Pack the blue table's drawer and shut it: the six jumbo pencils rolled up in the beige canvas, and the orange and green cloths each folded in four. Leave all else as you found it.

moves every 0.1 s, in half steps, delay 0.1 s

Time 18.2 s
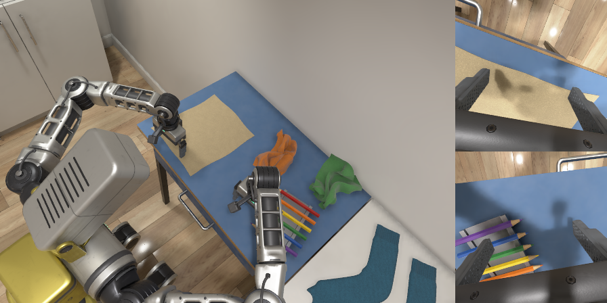C558 R543719335500600500426500567110e540675264 L476735400500600500426500567110e406692415

hold
R500496500 L500496500
R500488500e500488500 L500488500e500488500
R500474500e500472500 L500474500e500474500
R500462500e500462500 L500462500e500462500
R500454500e499458502 L500454500e500456500
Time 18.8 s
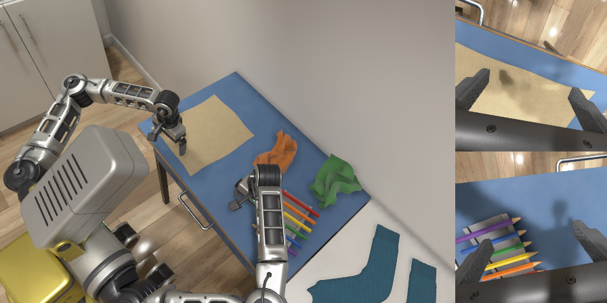C558 R543713335500600500426500568110e540670264 L476729400500600500426500567110e406686415

R500452500e499458502 L500452500e501456498
R500456500e499460502 L500458500e500460500
R500460500e500462500 L500462500e500462500
R500464500e500462500 L500464500e500464500
R500464500e500464500 L500462500e500464500
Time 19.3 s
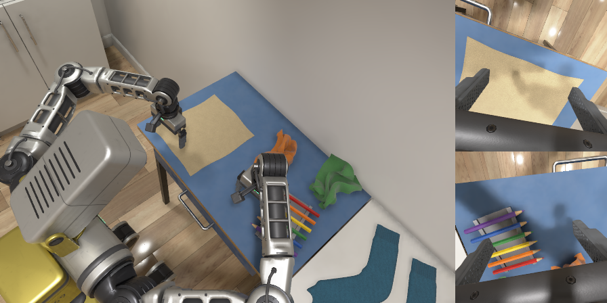C558 R543701335500600500426500568110e540659264 L476718400500600500426500567110e406675415

R500464500e500464500 L500464500e500464500
R500466500e500464500 L500464500e500464500
R500464500e500464500 L500464500e500464500
R500464500e500464500 L500466500e500464500
R500466500e500464500 L500466500e500464500
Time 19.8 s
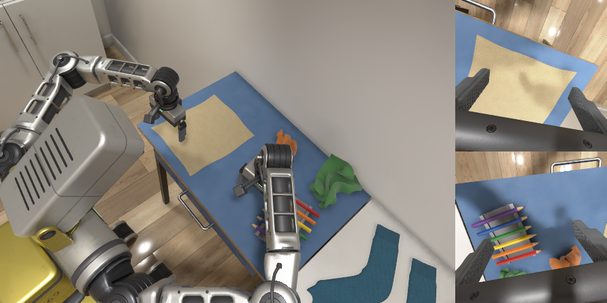C558 R543692335500600500426500568110e540650264 L476708400500600500426500567110e406667415

R500466500e500464500 L500466500e500464500
R500464500e500464500 L500464500e500464500
R500464500e500464500 L500464500e500464500
R500464500e500466500 L500464500e500464500
R500470500e501468498 L500470500e500468500
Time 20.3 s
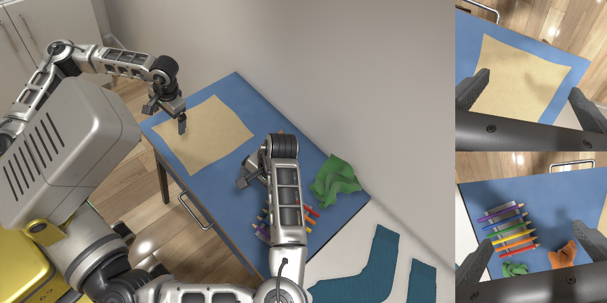C558 R543682335500600500426500568110e540640264 L476698400500600500426500567110e406657415

R500482500e503472500 L500482500e499476502
hold
hold
R500500500 L500500500
hold
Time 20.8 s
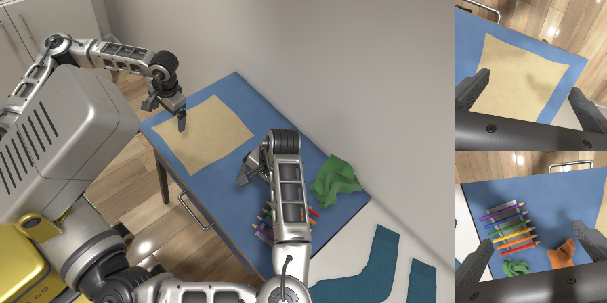C558 R543679335500600500426500567110e541635264 L476695400500600500426500567110e406652416

hold
E504504
E519521
E539543
E550554
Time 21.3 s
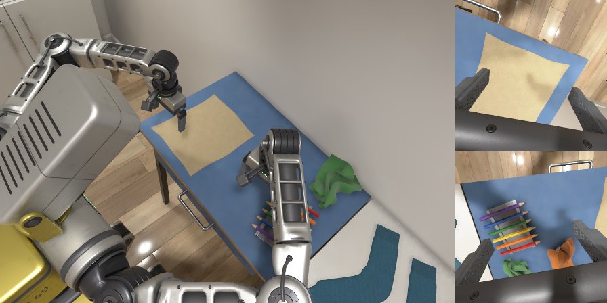C558 R543679335500600500426500568110e541635264 L476695400500600500426500567110e406652416

E542545
hold
hold
hold
hold
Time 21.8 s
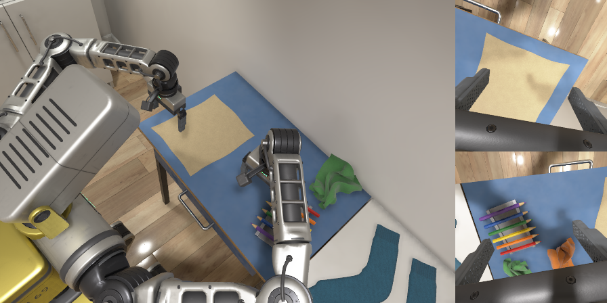C558 R543679335500600500426500568110e541635264 L476695400500600500426500567110e406652416

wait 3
B505500500
B518500500
B533500500
B545500500
B553500500
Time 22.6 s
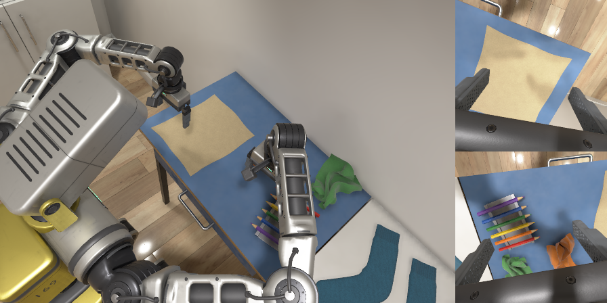C558 R549678343500600500426500567110e549635274 L482695407500600500426500567110e415652425

B555500500
B552500500
B544500500
B532500500
B517500500
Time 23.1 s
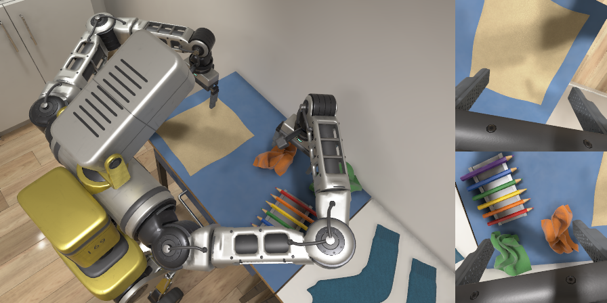C558 R568679363500600500426500568110e567635293 L501695428500600500426500567110e433652444

hold
hold
hold
hold
hold
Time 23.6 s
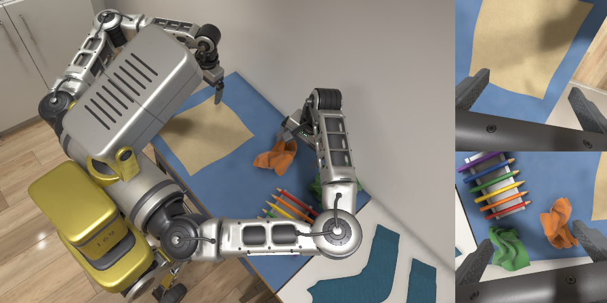C558 R569678365500600500426500567110e567635294 L503695429500600500426500567110e433652445

hold
R499504496500504500500 L494500503500494500500
R499510490500510500493 L490502507500486500497
R498518483500514500500 L484504509500478500500
R498524477500520500494 L478506512500470500497
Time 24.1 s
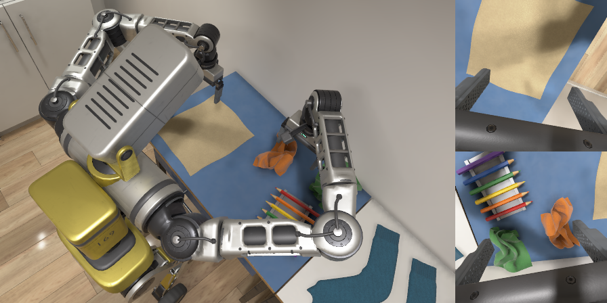C558 R569680363500600500430500571103e568636291 L501695430500600500421500562107e431652446

R500526476500522500500 L475508514500466500500
R497526476500522500495 L475508514500466500500
R497526476500522500500 L475506514500468500500
R497526476500522500495 L475506514500468500495
R497526476500522500500 L475506514500466500500
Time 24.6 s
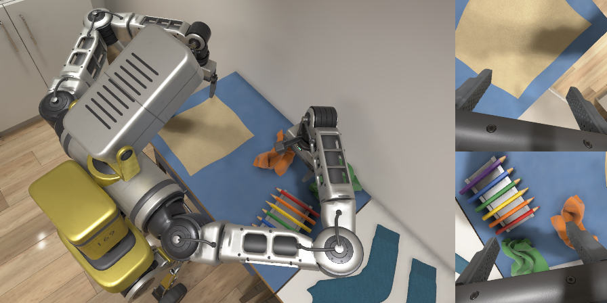C558 R569687357500600500446500584087e568640284 L494697434500600500406500534099e423653447

R500524476500522500495 L475506514500466500500
R500524476500522500500 L475506514500468500500
R497526476500522500494 L475506514500468500496
R497526476499522501500 L475506514500468500500
R498526477499522501495 L475506514500466500500
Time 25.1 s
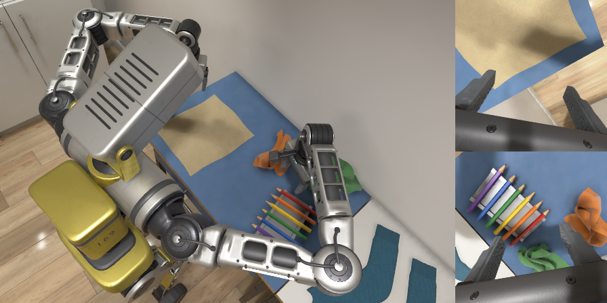C558 R568694350500600500465500594076e567645277 L487699438500600500400500503095e416654447

R498526477500520500500 L475506514500466500500
R498526474500520500495 L475506514500468500495
R498524474500522500500 L475506514500468500500
R497524476500522500495 L475506514499466501500
R497526476500522500500 L475506514499466501500e476498497
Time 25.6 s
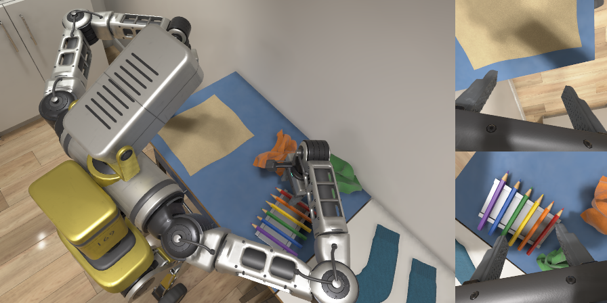C558 R568701343500600500486500599061e566649270 L481701442500600500404500471090e408656447

R497526476500522500495 L475506514500468500495e475494496
R498526477500522500500e491512476 L477506513500468500500
R498526477500522500495e491512478 L477506513500466500500
R498524474500522500500e490512480 L475506514500466500500
R498526474500522500495 L475506514500468500496
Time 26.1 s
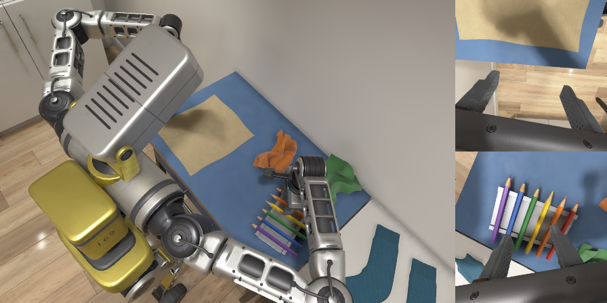C558 R567709337500600500507500600051e563653264 L474702446500600500419500441085e401655446

R498526477500522500500 L475506514500468500500
R497526476500522500494 L475508514501468501497
R497524476500522500500 L475508514501468501500
R497526476500522500495 L475506514500466500500
R498526477500522500500 L475506514500466500500
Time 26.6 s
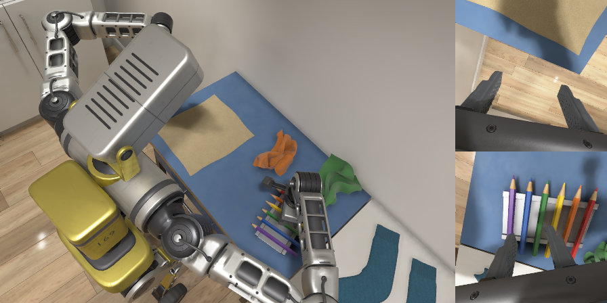C558 R566716330500600500528500596035e560658257 L467704450500600500441500419078e395657445

R497526476500522500495 L475506514500468500495
R498526474500522500500 L475506514500468500500
R500524476500520500495 L475504514500466500500
R497524476500520500500 L475506514500466500500
R497524476500522500500 L477506513500468500497
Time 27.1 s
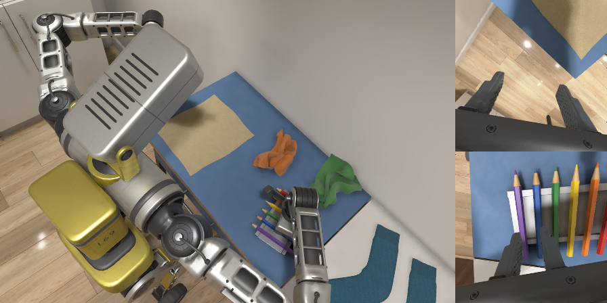C558 R566723323500600500548500588025e555662251 L460706454500600500470500404073e388658442

R499520482500518500500 L483504511500476500500
R499514487500510500500 L488502508500484500500
L493502504500492500500
R500502500500502500497
hold
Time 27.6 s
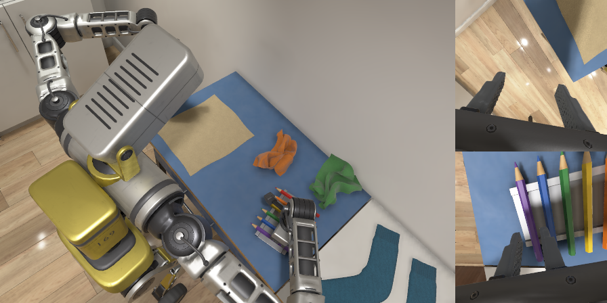C558 R565727319500600501557500582023e553664248 L456707456500600500487500401070e386658441

hold
hold
R500498500
hold
hold
hold
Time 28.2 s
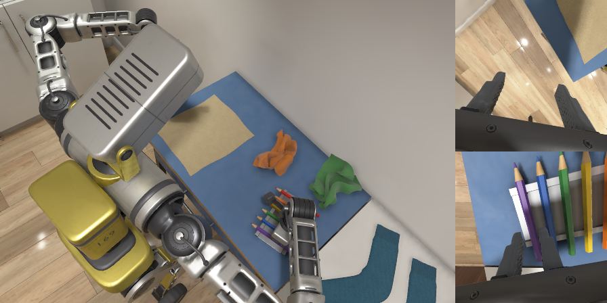C558 R565727320500600501558500582022e553664249 L456707456500600500487500401070e386658441

R500504500
R500508500
R500510500
R500510500
R500512500
R500512500
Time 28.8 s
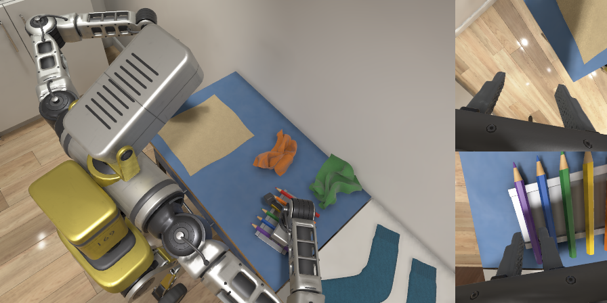C558 R565729320500600501558500582022e554664249 L456707456500600500487500401070e386658441

R500512500
R500510500
R500510500
R500512500
R500512500
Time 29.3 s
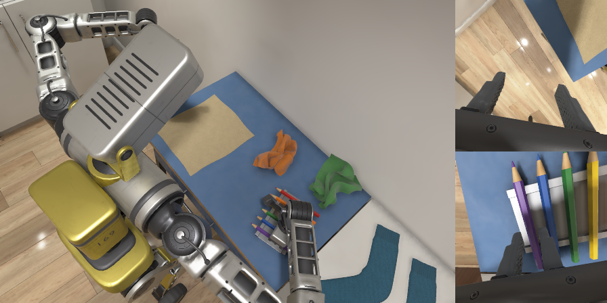C558 R565732320500600500558500582022e554663250 L456707456500600500487500401070e386658441

R500510500
R500510500
R500512500
R500512500
R500510500
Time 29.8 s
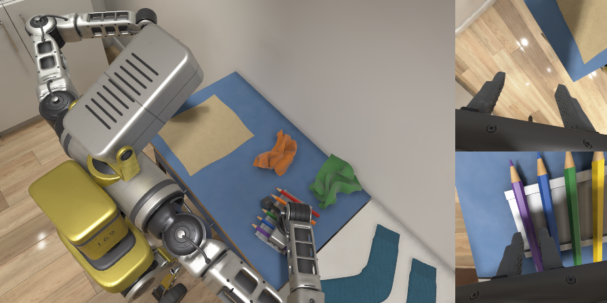C558 R565735320500600501558500582022e555663250 L456707456500600500487500401070e386658441

R500510500
R500512500
R500512500
R500510500
R500510500
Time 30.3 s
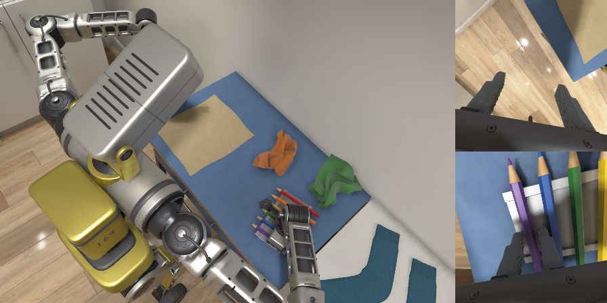C558 R565739320500600500558500582022e555663251 L456707456500600500487500401070e386658441

hold
hold
hold
R500500500500500500487
hold
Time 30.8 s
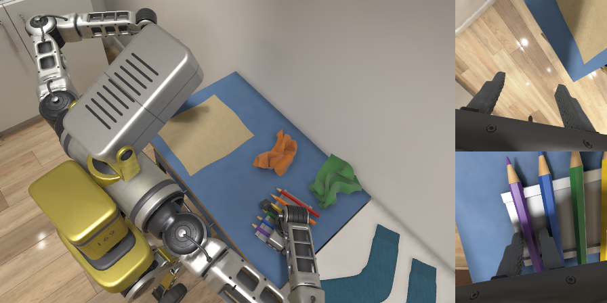C558 R565740320500600500558500582022e556663251 L456707456500600500487500401070e386658441

hold
hold
R500500500500500500496
hold
R500500500500500500504
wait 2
R500488500 L500502500499494501500
R500474500 L500502500499486501497
R497458503 L499502499497478503500
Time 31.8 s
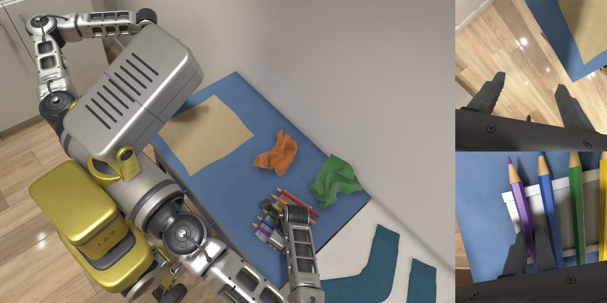C558 R565737320500600501558500582012e555663250 L456707456500600499492499400069e386658442

R494450508 L499502496494470503500
R482460525 L499504496494468503500
R471476540497504500500 L500504497496468504500
R467490547 L500504497494468503500
R464498549500504500500 L500504497494468503496
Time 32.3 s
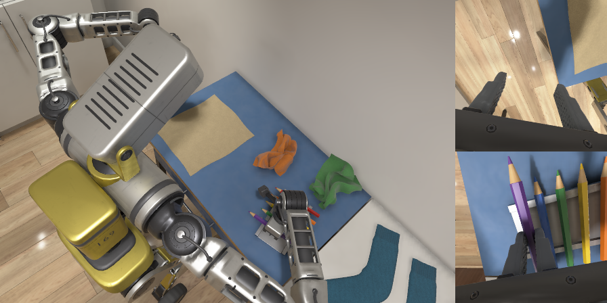C558 R560728327500600499559500581012e560660257 L456708455498600494522494403067e387659442

R464500549503506500500 L500504497494468503500
R464500549 L500504497494468503496
R464500549501504501500 L500502497496468504500
R465500551500504500500 L500502497496468504500e500496500
R465500551500504500500 L500504497496468501500
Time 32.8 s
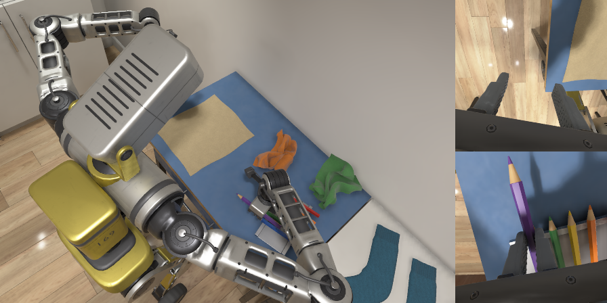C558 R550728341500600500563500578012e568656274 L456709454497599488551491414061e388659442

R464500549501504501500 L500504497496468501497
R464500549501504501500 L499504496494468503500
R464500549500506500500 L500504497494468503500
R464500549 L500504497494468503500
R467498549500504500500 L500502497494468503497
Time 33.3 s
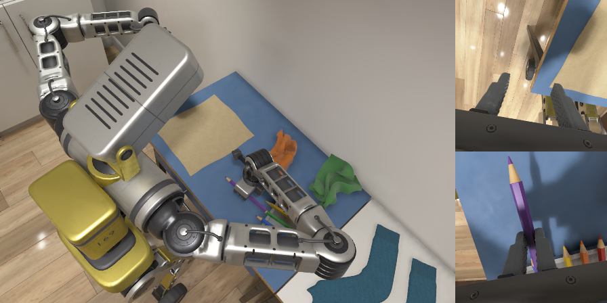C558 R540728354500600500566500575012e572654290 L456710454500599483573489432058e387659442

R465500548501504501500 L500502497494468503500
R464500549501504501500 L502504496496468504500
R464500549500504500500 L502504496496468504500
R464500549501504499500 L500504497494470503497
R464500549501504499500 L501502499494468503500
